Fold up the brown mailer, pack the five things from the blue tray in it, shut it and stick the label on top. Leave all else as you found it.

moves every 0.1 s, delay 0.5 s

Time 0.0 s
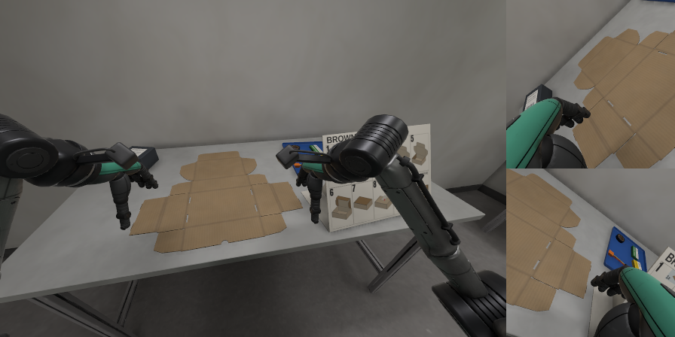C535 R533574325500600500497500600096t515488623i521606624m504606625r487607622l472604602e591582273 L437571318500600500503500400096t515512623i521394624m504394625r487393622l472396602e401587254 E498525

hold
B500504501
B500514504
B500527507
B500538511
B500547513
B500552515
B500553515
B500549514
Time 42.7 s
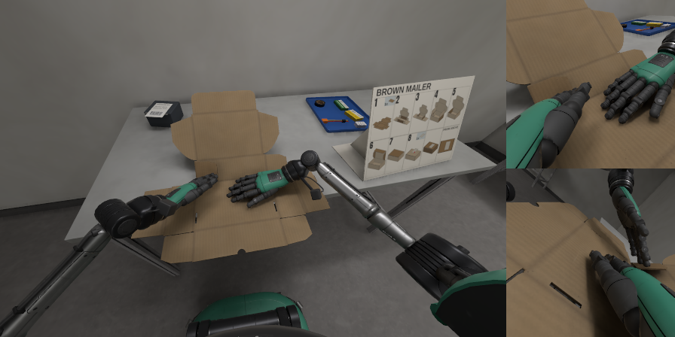C549 R508629327470595495407469479030t556604574i527644597m505654601r482645597l460623585e589590269 L471614312553585502489509401028t555396574i527359600m506347603r482355597l460377585e399590215 E492540

Ri497491508m510474520r500498502 Lm499500499
L495501499501503500500m499499499
Rm510474520 L487501494504508499500m499500500
L479502488506512499500m500501501
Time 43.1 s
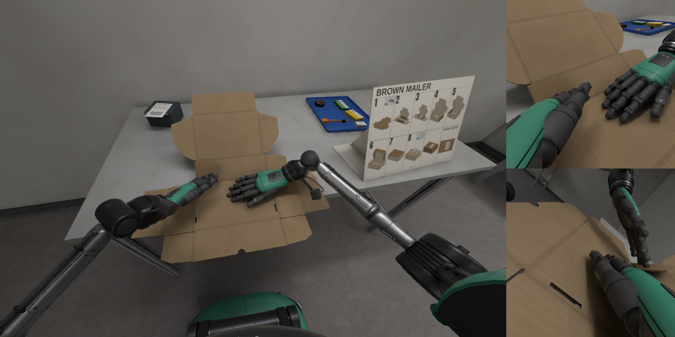C549 R508629327470595495407469479030t556604574i527643597m505654601r482645597l460623585e589590269 L470614313553585502489509401029t555396574i527359600m504347602r482355597l460377585e399590215 E492540

Ri497491509 L474503485507515499500m500500499
Rr501498502 L472503484508516498500m501500500e474464487
L472502485508516498500m501500500e482471487
L473502485508516498500e492483486
L473502485508517498500e501496486
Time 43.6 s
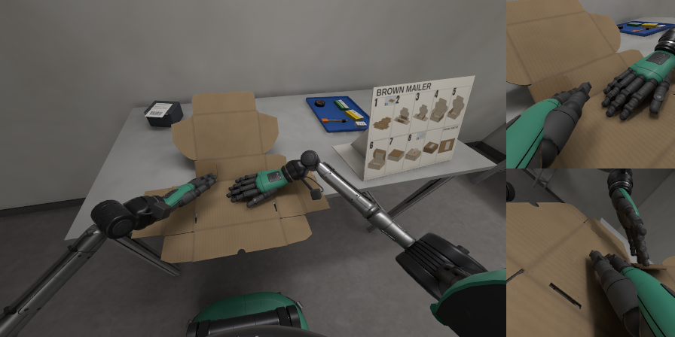C549 R507629327470595495407469479029t556604574i527643597m505653602r482645597l460623585e589590269 L468614311553585501483512402029t555396574i527359600m503345601r482355597l460377585e396587214 E492540

Rm509475521r501498503 L472502483509517498500e508505483
L472503480510516498500
Rr500498502 L473508476512513498500
L474513472515510498500
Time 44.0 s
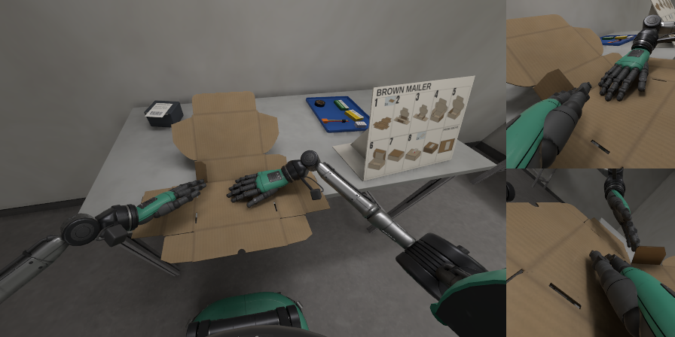C549 R507629327470595495407469479029t556604574i527643597m505653602r482644598l460623585e589590269 L457615304554584499463523410029t555396574i527359600m504346601r482355597l460377585e385572208 E492540

Ri497492509m509474521 L475517469516506498500
L477520467517504498500
Rm509474520r501498503 L478522467517503498500
Ri497493508 L479522467518502498500
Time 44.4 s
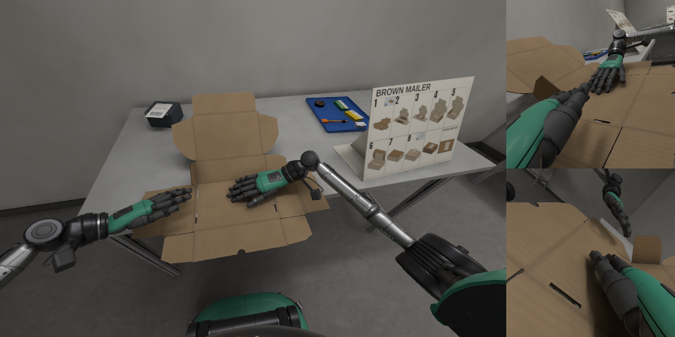C548 R507630327470595495407469479030t556604574i527643597m505654602r482645598l460623585e589590269 L446616298556583498446535423029t555396574i527359600m504347602r482355597l460377585e387573201 E492540

Ri497491509 L480523467517502497500
Ri497490510r501498502 L482527469517503497500e519510492
Ri497488511m508475520 L489535478515502495500e515516505
Ri497490509 L500545491510501491500e513525521
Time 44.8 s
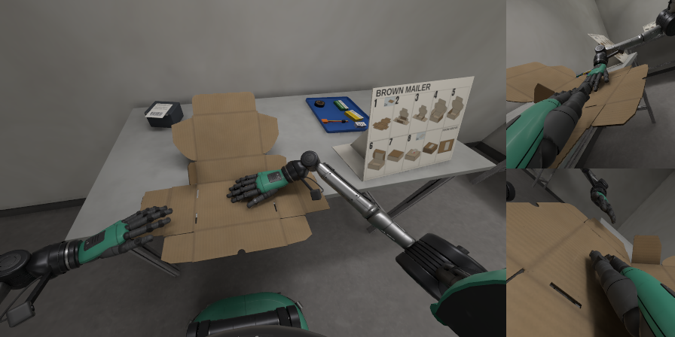C548 R508630327470595495407469479030t556604574i527643597m505654602r482645597l460623585e589590269 L434622285558580513439554443029t555396574i527359600m504347602r482355597l460377585e398578187 E492540

Ri497491508 L513548502506501490500
Ri497493506 L525543506504501491500
Rm508475519r500499501 L536529507503500495500
Ri498493507 L547512506501499499500
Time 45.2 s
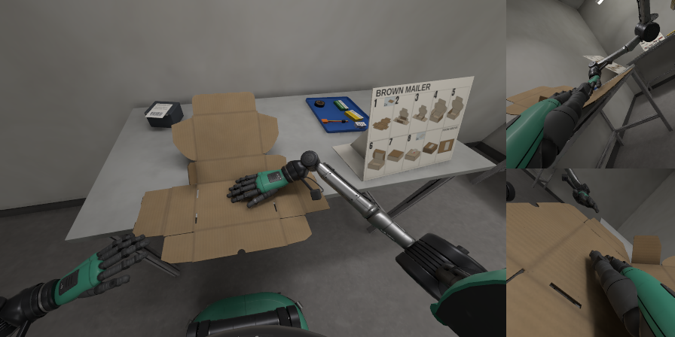C548 R507630327470595495407469479029t556604574i526643598m505653602r482644598l460623585e589590270 L426631272562572533440570461029t555396574i527359600m504347602r482355597l460377585e408582180 E492540

Ri498492508 L553500505499498501500e523501483
Ri498493507 L555496505e522499481
Ri498492508 L555495505499498501500e523500484
L555496506499498501500e525500487
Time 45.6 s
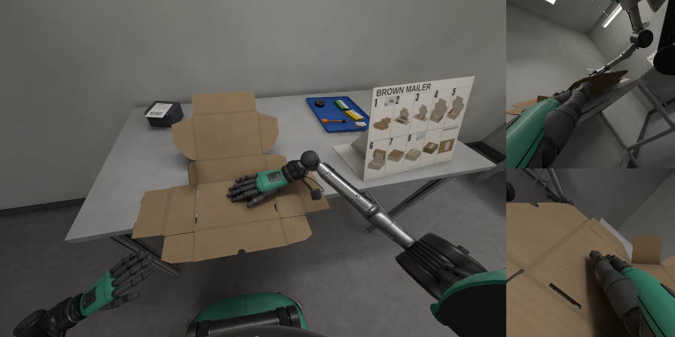C549 R507629327470595495407469479029t556604574i526643597m505653602r483644598l460623585e589590269 L430649270570558541450581471029t555396574i527359600m504347602r482355597l460377585e415593190 E492540

Rm508474521 L555495506499498501500e525500490
Rr501499502 L554496506500498500500e523500492
Ri498492509m507474521 L545492504499498499500e513498492
L532485499497500498500
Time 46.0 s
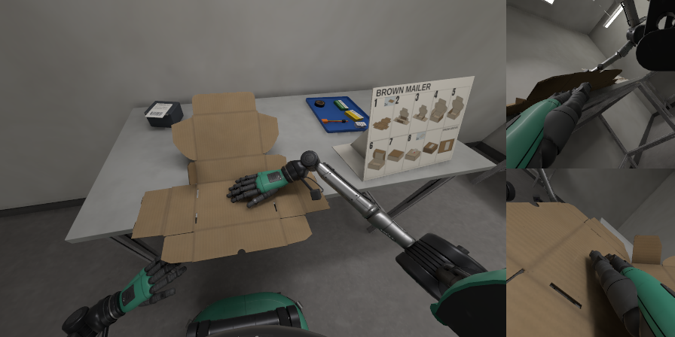C549 R507630327470595495407469479030t556604574i526643597m505654601r482645597l460623585e589590270 L451651273570557543451582470029t555396574i527359600m504347602r482355597l460377585e424595186 E492540

Ri498492509r501497503 L519479496494501495500
L509475494492503493500
Ri498493508 L504473495490504492500
Ri498492508r500499501 L504471498488505490500
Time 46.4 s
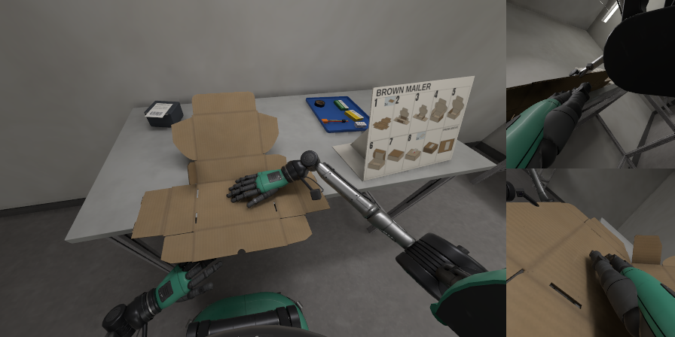C549 R507630327470595495407469479030t556604574i526643597m505654601r482645597l460623585e589590269 L474650275568559544451581468029t555396574i527359600m504347602r482355597l460377585e435595182 E492540

Ri498490509 L502471505490504493500
Ri498489510m507473522r500498502 L496471513496501500500m502495495
Ri499493507 L492476518503499507500m502495494r500496496
Ri499493507m507474521 L491482519509497511500m501496495r499494494e489497501
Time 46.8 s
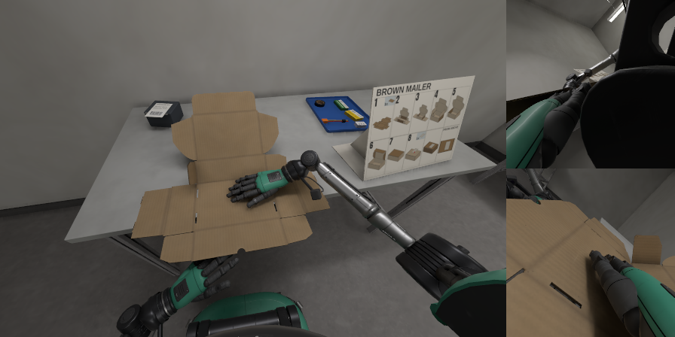C549 R507629327470595495407469479030t556604574i526644597m505654601r483645597l460623585e589590269 L484641274572558539455581462028t555396574i527359600m504349604r482355597l460377585e435593178 E492540

L489486522511496514500m500500499r499494494l499497497
L487488526511496516500m499501501
L485489531510496516500r500499500
Ri500493507 L483492534508497517500r500501501l495495495
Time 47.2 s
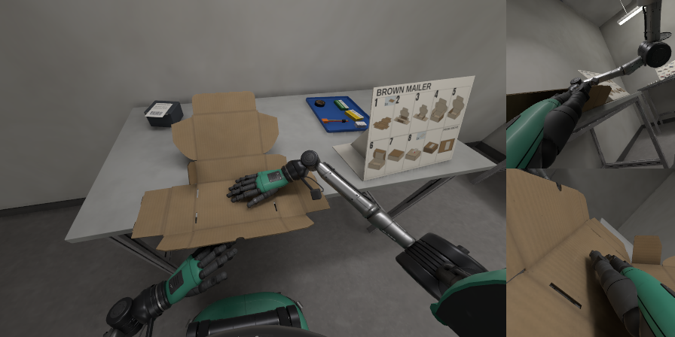C549 R508629327470595495407469479029t556604574i526643597m505654602r482645597l460623585e589590270 L484630274577557527459578453028t555396574i527359600m504349604r483360602l461378586e429591177 E492540

L482496534505498517500m500500501l494495494
L484501533502498515500r500501501l494496495
Rr500499501 L491502518500499507500l494498496
L501501493499500496500l494500498
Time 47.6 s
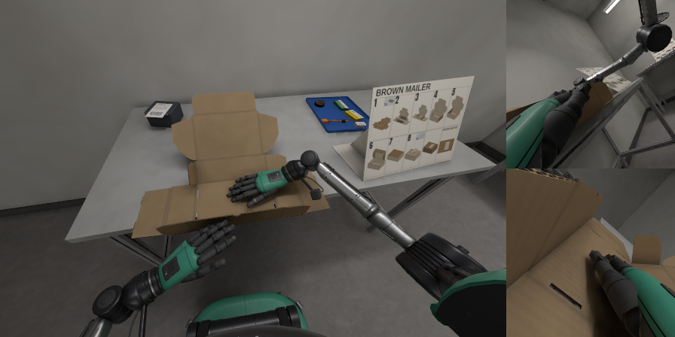C548 R507629327470595495407469479030t556604574i526643597m504654602r482645597l460623585e589590270 L480625283564566538446575461029t555396574i527359600m505346601r482354596l465381590e424590178 E492540

Rm506473521 L504502473497500487500l496500499
L500506464495501483500
Rr500499502 L490511464492502482500l500502503
Ri500494507 L480512467490503483500l500503504
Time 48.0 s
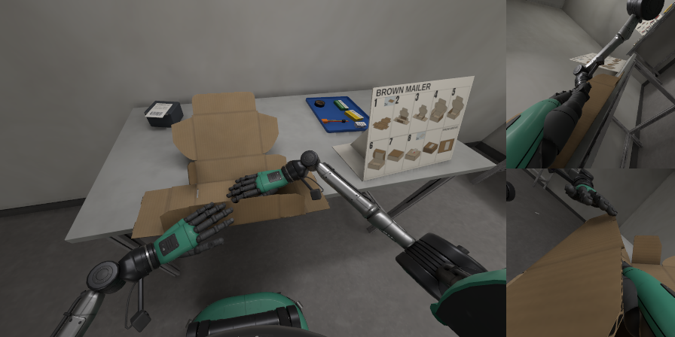C549 R507629327470595495407469479030t556604574i526643597m505654602r482645597l460623585e589590270 L473623296547576546431564466029t555396574i527359600m504346602r483355597l462375583e417592187 E492540

L474511473489503485500l501503504
Rr500499500 L471512478489502487500
Ri498494507r500499501 L474511486490501489500l494506508
Ri498494506 L487506495l496506507
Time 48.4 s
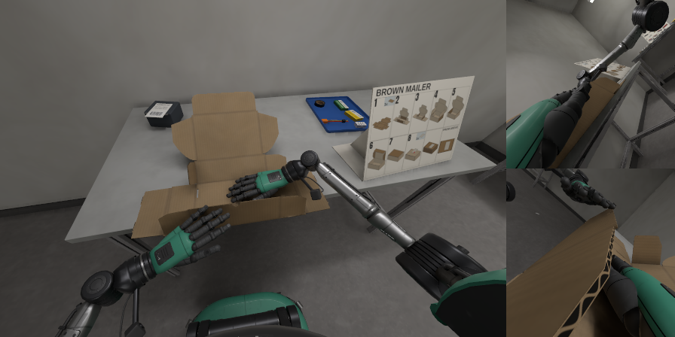C549 R507630327470595495407469479030t556604574i526643597m505654602r482645597l460623585e589590270 L474622289554571544437570465029t555396574i527359600m504346602r483355597l456372577e421590180 E492540

Rm503471523r499498503 Ll501502502
Ri497494506m502471523 Ll502501501
Ri496492508m501471523r499497503 L500500501
Rm501471523r499496504
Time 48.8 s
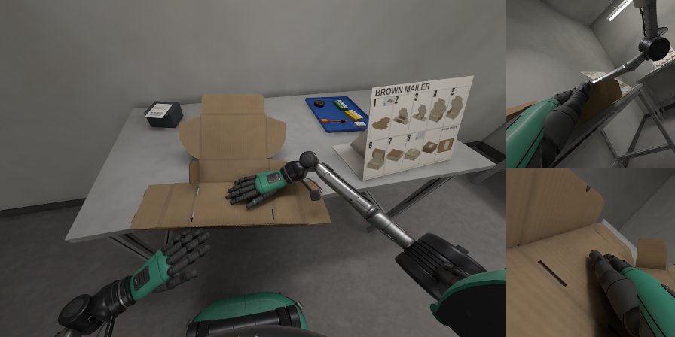C548 R507630326470595495407470477031t556604574i528644596m507654601r483646597l460623585e588590270 L465626275572562532452577458029t555396574i527359600m504346602r483355597l462373580e421586176 E492540

Rm501470523r499496503 L497500501499500501500
Rm500470523r500498502 L485497500499501504500
Ri496492508r500498502 L471493498500502509500e480486497
Rr500497503 L458489497500503512500
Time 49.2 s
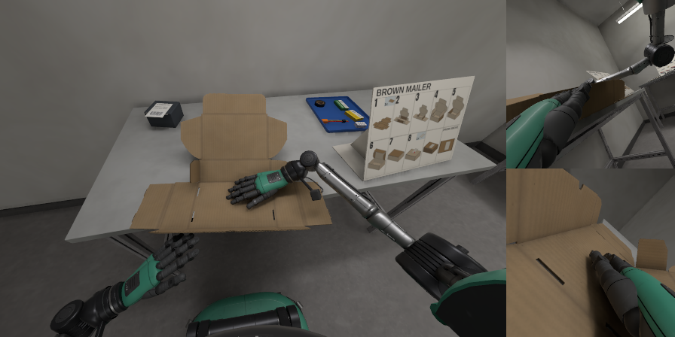C549 R507630326470595495408470477031t556604574i528644596m507654601r483646597l460623585e589590270 L462627273576559529457578455029t555396574i527359600m504346602r483355597l460378585e421586176 E492540

Rm500471523r500498502 L450487497499503514500
Rr500498502 L447486497500503515500
Rr501497503 L448486497500503516500e477479499
Ri497492508m500471523 L449486497499503516500e478479501
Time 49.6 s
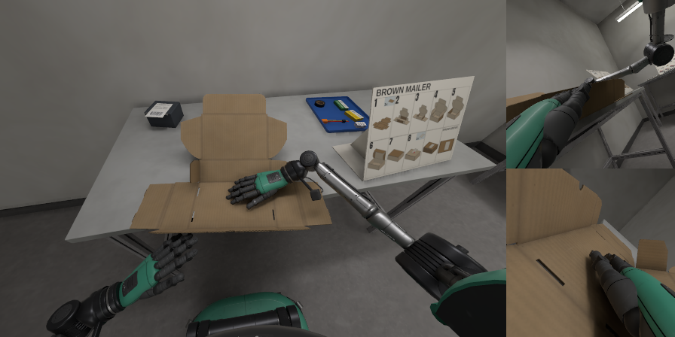C548 R507630326470595495408470477030t556604574i527644596m506654601r482645597l460623585e589590270 L460627272574561528455577454029t555396574i527359600m504346602r483355598l460378585e419585175 E492540

Rr501497504 L451486498498503515500e481481501
Rr501497504 L462485505496498515500e485483501
Rm499471523 L476485513494493514500e488484500
Rr501498503 L489484519492489512500
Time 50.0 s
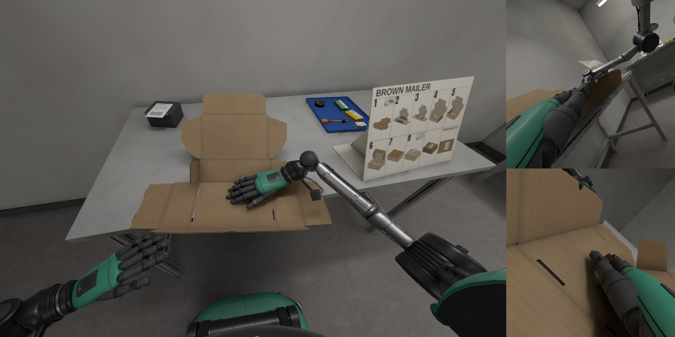C548 R507630326470595495408470476030t556604574i527643597m506654601r482645597l460623585e589590270 L439622270562574526438566457029t555396574i527359600m504346602r483355598l460378585e409577174 E492540

R504517500i498492509 L496485520491487511500e495493500
L499487520491486511500e497499502
Ri498492509r502497503 L499487521492486511500e493496505
Ri498492508r502496504 L500486522492486510500e490497509
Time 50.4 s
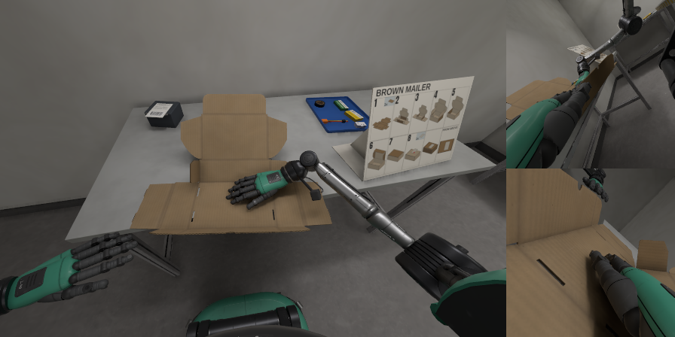C548 R507630326470595495408470476030t556604574i526643597m505654601r482645598l460623585e589590270 L419616269544587523425549457029t555396574i527359600m504346602r483355598l460378585e401569174 E492540

Ri498493508r502497503 L501487522491486510500e486497514
Ri498493507r501498502 L504490524490486509500
Ri498492508m498471522 L509493527490485507500
Ri498490510 L514496530490485505500
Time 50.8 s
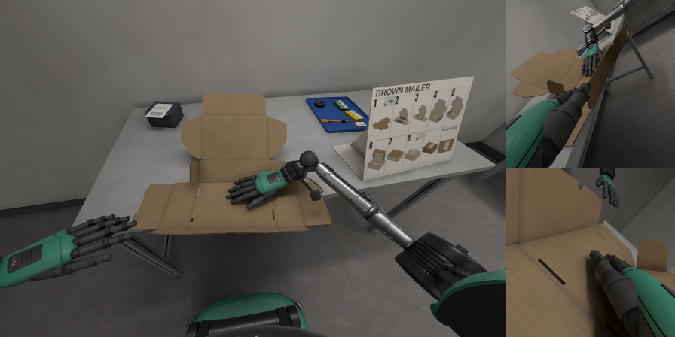C548 R507630326470595495408469476030t556604574i526644597m505654601r482645598l460623585e589590270 L415611276525595517427530438029t555396574i527359600m504346602r483355598l460378585e398565175 E492540

Ri498493507 L518499531489485504500
Ri498492508m498471522 L520500532488485504500e466455563
Rr502498502 L520501532488485504500e472439572
L520502532488485504500
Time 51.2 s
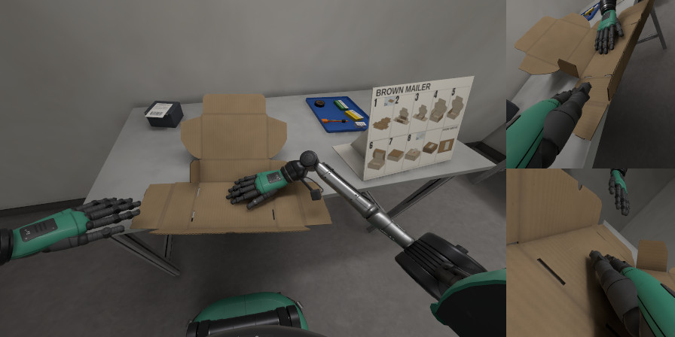C548 R507630326470595495408469476030t556604574i526644597m505654601r482645598l460623585e589590270 L415605285508599507439510422029t555396574i527359600m504346602r483355598l460378585e391562182 E492540

Ri499492507 L519502532488485503500
L519502532489485503500
R504516500 L519504530489486504500
R504509499i499491509r501499502 L515511523492489503500
